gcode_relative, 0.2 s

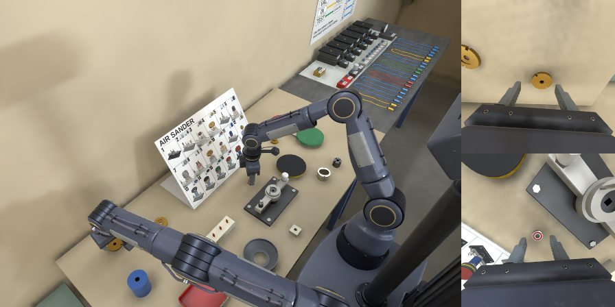R 522 -135 38, 0 -1 -100, -72 70 0, 48. L 711 368 43, 28 -3 -96, 9 100 -1, 71. Base. Camera 89 508 969, 44 -54 -72, -77 -63 -1

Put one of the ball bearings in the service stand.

T1 G91 G1 X-0.2 Y0.3 Z0.3
T2 G91 G1 X4.8 Y5.3 Z-2.0
